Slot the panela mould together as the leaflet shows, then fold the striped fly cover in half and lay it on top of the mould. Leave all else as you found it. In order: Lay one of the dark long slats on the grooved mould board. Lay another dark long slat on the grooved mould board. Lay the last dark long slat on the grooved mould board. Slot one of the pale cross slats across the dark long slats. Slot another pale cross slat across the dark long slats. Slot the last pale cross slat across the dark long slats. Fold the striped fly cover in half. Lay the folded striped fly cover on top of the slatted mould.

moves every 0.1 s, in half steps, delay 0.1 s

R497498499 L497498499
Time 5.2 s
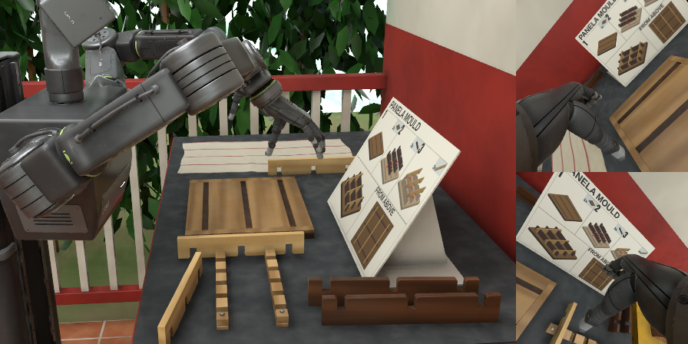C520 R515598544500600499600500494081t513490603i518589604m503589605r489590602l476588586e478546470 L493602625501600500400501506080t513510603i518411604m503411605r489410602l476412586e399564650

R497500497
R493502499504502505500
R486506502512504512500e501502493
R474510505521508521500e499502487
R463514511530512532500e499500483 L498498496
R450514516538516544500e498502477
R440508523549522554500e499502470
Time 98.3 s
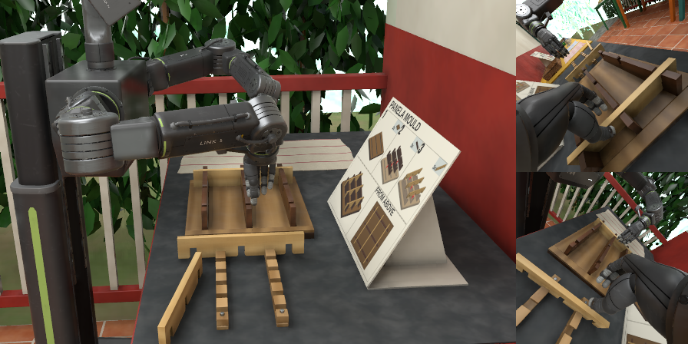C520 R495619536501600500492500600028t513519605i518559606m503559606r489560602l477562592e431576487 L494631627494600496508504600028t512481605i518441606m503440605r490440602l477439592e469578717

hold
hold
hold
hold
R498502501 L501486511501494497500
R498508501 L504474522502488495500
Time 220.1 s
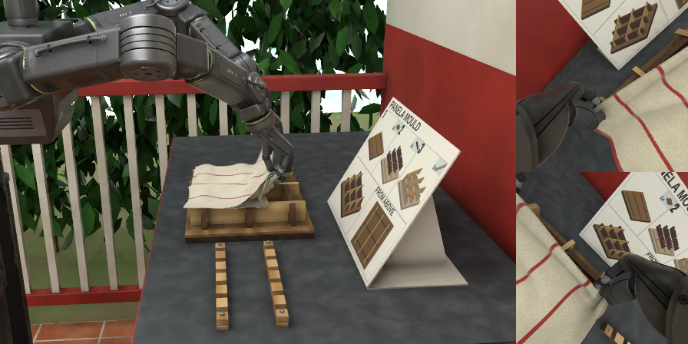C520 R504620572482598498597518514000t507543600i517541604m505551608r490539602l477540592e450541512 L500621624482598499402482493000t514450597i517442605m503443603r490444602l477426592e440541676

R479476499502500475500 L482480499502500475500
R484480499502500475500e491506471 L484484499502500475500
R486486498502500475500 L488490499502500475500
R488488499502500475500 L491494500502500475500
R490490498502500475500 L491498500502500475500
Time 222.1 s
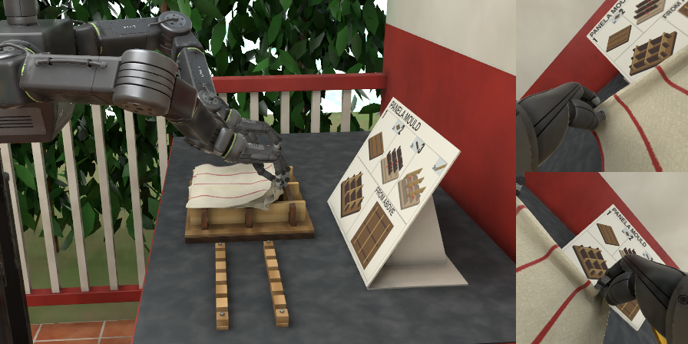C520 R509626573540592502591460513000t507544599i517541604m505551608r490539602l477540592e450557505 L505628624541591503409541493000t514450597i517442605m503443603r490444602l477426592e439558682

hold
hold
hold
Rt508514493i500489495m499486493r499502500l499503500 Lt501493496i500515495m500499500r500499500
Rt506495501i501505500m499499496r499511501l496512502 Lt499511504i501505499m500495501r500494500l500501500
Rt506473505i502522501m499515498r498524501l498525501 Lt498533507i501492500m500490502r500489500
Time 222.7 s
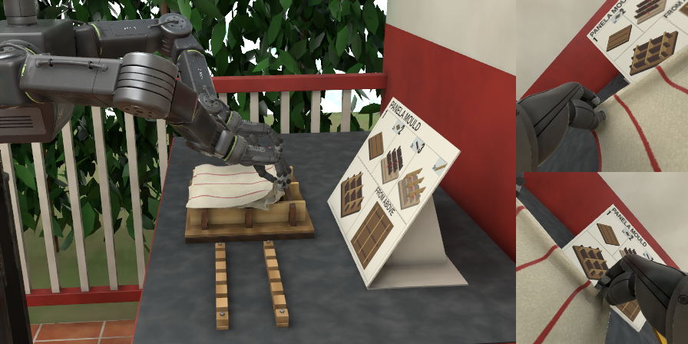C520 R509627573540591502591460513000t506544599i516542604m503551608r489542603l475544593e450557506 L505628625541591503409541493000t514451598i517443605m503441603r490442602l477427592e439558682

Rt506465505i502526501m501519498r500528500l500525500 Lt498540507i501488500m500489502r500488500l500500499
Rt506464503i501527500m500517498r501519499 Lt499532503i500487500
Rt502484501i500512500m500508499r501510499l501509498 Lt500515500l499498499
Rt500496500i500503500m500502500l502505499 Lt500505500i500498500
Ll500499499
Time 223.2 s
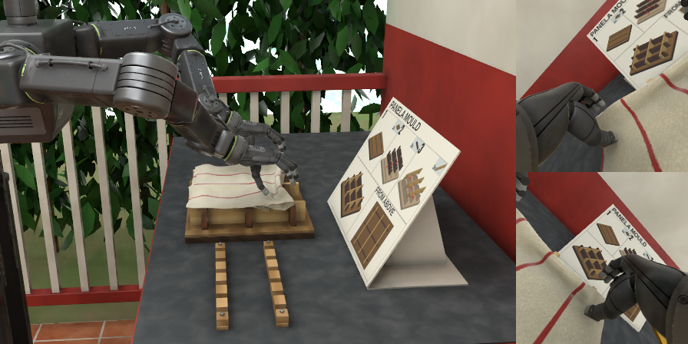C520 R509627573540591502591460513051t513508604i518571605m503570605r489570602l476571592e450557506 L505628625541591503409541493048t512491604i518430605m503430605r490430602l477431593e439558682

Ll499497499
hold
R500498500
R502498499 L500498500
R504496498 L503496501
R506496499 L507496501
R509494500 L512494501
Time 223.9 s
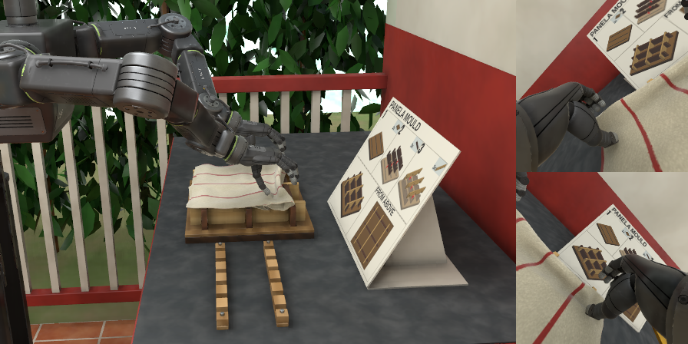C520 R510626572540591502591460513049t512508604i518570605m503570606r489570602l477572592e450557506 L506628625541591503409541493048t512492605i518430605m503430605r490430602l477431593e439558682

R512494501 L513494500
R512494501 L513492500
R512494501 L512492501
R510496502 L509494500
L504496500
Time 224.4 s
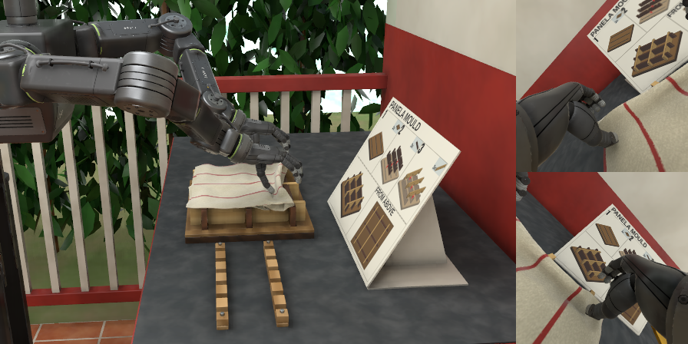C520 R512626573540591502591460513049t512508604i518570605m503570606r489570602l477572592e451557506 L509627625541591503409541493048t512492605i518430605m503430605r490430602l477431593e440558681

hold
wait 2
R501500502 L501500497
R506504504 L506500495
R510508507e506502517 L512504492
R515510508 L518504492e511504482
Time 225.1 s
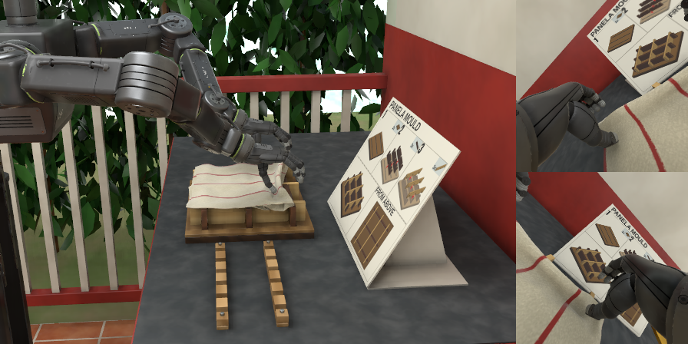C520 R513626573540591502591460513049t512508604i518570605m503570606r489570602l477572592e451557507 L510627624541591503409541493048t512492605i518430605m503430605r490430602l477431593e440558680

R518508511 L523504492
R522502514 L524500491
R524502513 L523502492
R524500513 L524502491
R525500511 L525500493
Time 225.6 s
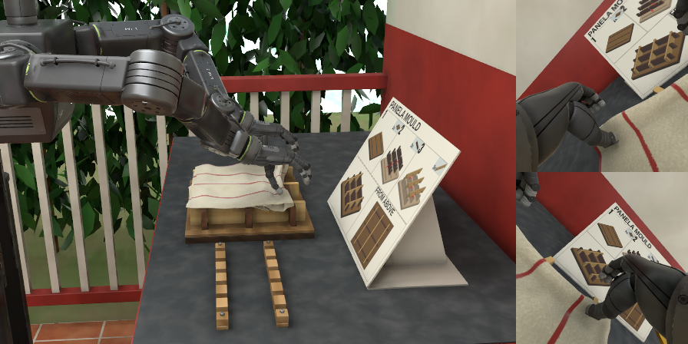C520 R517628576540591502591460513049t512508604i518570605m503570606r489570602l477572592e453557512 L514628623541591503409541493048t512492605i518430605m503430605r490430602l477431593e442559677

R525498511 L526498495
R527498510 L526496495
R525498511 L526496495
R526494508 L527496496
R524490509 L525494497
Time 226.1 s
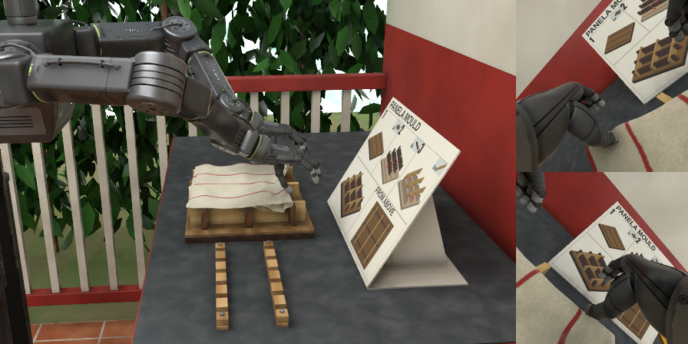C520 R523628578540592502591460513049t512508604i518570605m503570606r489570602l477572592e454558515 L520628621541591503409541493049t512492605i518430605m503430605r490430602l477431593e444560674

R521484508 L523488498
R518478505e502496510 L519484498e506490484
R512474501 L513478499
R504470500 L506474499502500499500
R500468500 L502470499
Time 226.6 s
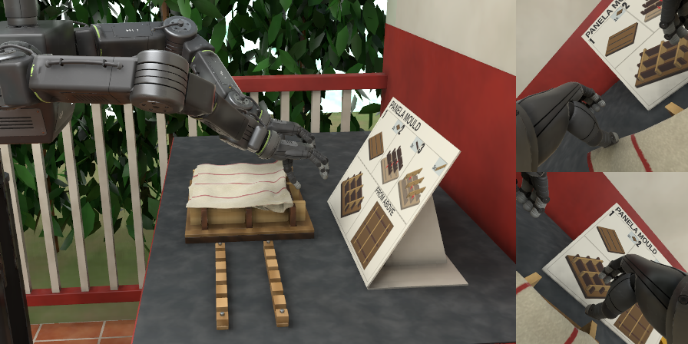C520 R527625579540591502591460513049t512508604i518570605m503570606r489570602l477572592e454557516 L524626621541591503409541493049t512492605i518430605m503430605r490430602l477431593e444558672

R497468499 L500468500
R497468499e498476501 L498468501
R497468499 L496468500
R497468499 L494470501
R497468499 L494470501
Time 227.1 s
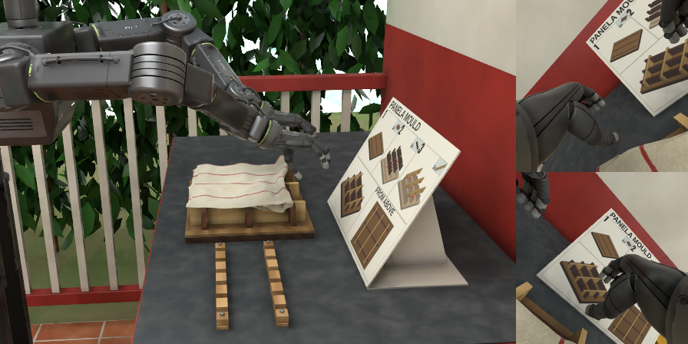C520 R527618579540591502591460513049t512508604i518570605m503570606r489570602l477572592e454552516 L524620621541591503409541493049t512492605i518430605m503430605r490430602l477431593e444554673

R499472498 L495472503
R499474498 L497474503
R497480499 L496480502
R497484499 L496484502
hold
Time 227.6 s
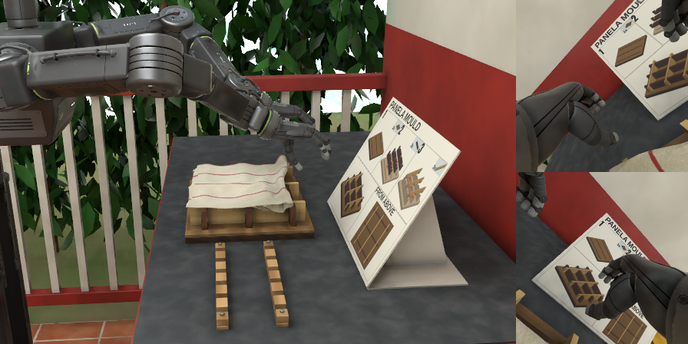C520 R527614578540591502591460513049t512508604i518570605m503570606r489570602l477572592e453550515 L524615622541591503409541493049t512492605i518430605m503430605r490430602l477431593e443552674

R497494499
hold
hold
R490490489t500498500i500502500m500502500r500503500l500503500 L490488507t500502500i500497500m500497500r500497500l500497499e496488506
R483482477t500492500i500508500m500508500r500508500l500506499 L480478518t500508500i500492500m500491500r500491500l500491497
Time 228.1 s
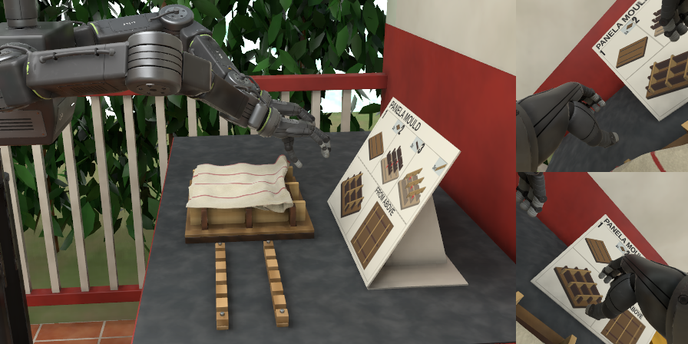C520 R527613578540591502591460513050t512508604i518570605m503570606r489571602l477573592e453549514 L524614622541591503409541493049t512492605i518430605m503430605r490430602l477431593e443551674

R472468458t500487500i500513500m500513500r500513500l500509497 L465464534t500513500i500487500m500487500r500487500l500487496
R461460443t500484499i500516499m500516500r500515500l500509496 L452456549t500516499i500487500m500484500r500484500l499484494
R451456432m500512500l500507497 L445450557l499489495e452466564
R447456428m500507499r500507499l499507496e454468424 L443450562t500506499i500494499r500494499
R445458424 L442454565l499495497
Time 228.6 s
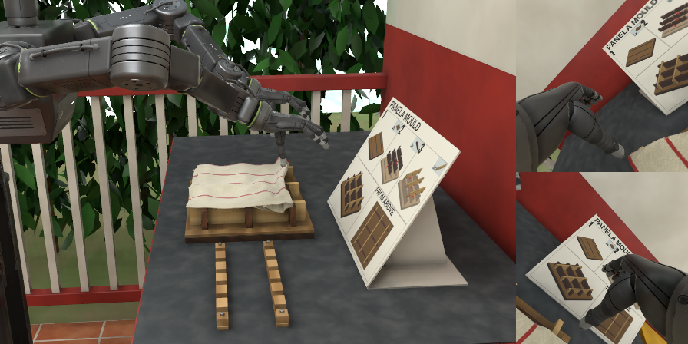C520 R519605566541591502590459513081t512490603i518589604m503589605r489589602l477585588e447544502 L515606632542591503409542493080t512510603i518412605m503411605r489411602l477416588e436545685

R446460421e445492415 L441460567
R445468420 L439468568l499496498
R447476419499500503500 L435474570499500503500e428506573
R446480417498500505500 L434482571499500507500
R446482417498500510500e429516423 L433484573499500512500
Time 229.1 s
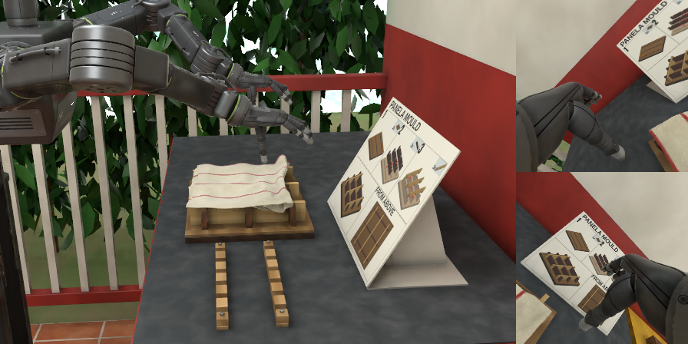C520 R510600552540592502591460513081t512490603i518589604m503590605r489590602l477585587e435543486 L504600644541591503409541493080t512510603i518411604m503411605r489410602l476412586e422543699

R444484418498500514500 L433486573499500516500e417510563
R444488418498500519500 L432486571499500518500e415518559
R451490423499500521500e430514444 L436490567500500520500
R458492433499500521500 L445490561499500518500
R466494450499500516500 L456492547499500516500
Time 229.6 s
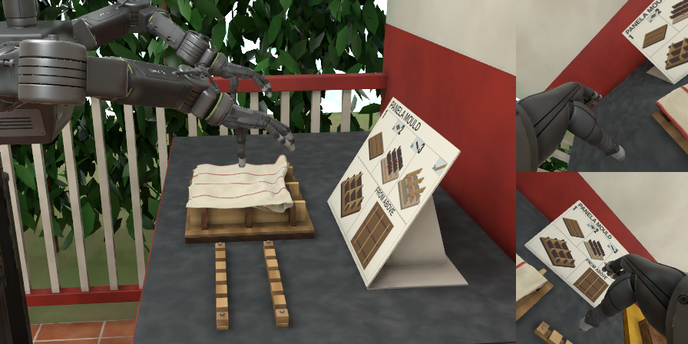C520 R499598537530595501595470513081t512490603i518589604m503590605r489590602l477585587e421546473 L491598657531595503405531493080t512510603i518411604m503411605r489410602l476412586e406546710

R473496462499500512500 L467496533498500514500
R483498477 L478498519
R490500487500500504500
hold
hold
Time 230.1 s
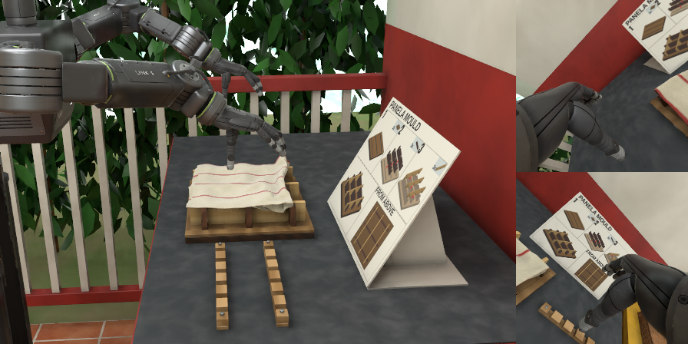C520 R496598532525597501596475513081t512490603i518589604m503590605r489590602l477585587e416548470 L487598662525597502403525493080t512510603i518411604m503411605r489410602l476412586e401547713

L498498501
hold
hold
hold
hold
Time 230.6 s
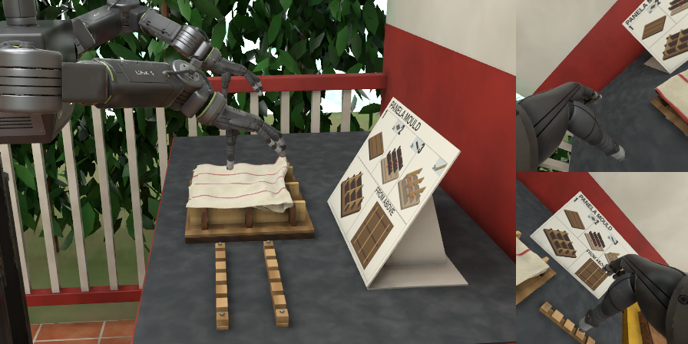C520 R496598532524597501596476513081t512490603i518589604m503590605r489590602l477585587e416547470 L487598662525597502403525493080t512510603i518411604m503411605r489410602l476412586e401547713

hold
hold
hold
hold
hold
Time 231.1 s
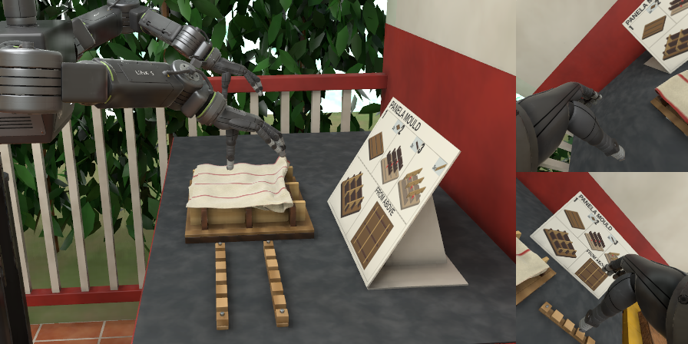C520 R496598532524597501596476513081t512490603i518589604m503590605r489590602l477585587e416547470 L487598662525597502403525493080t512510603i518411604m503411605r489410602l476412586e401547713

done
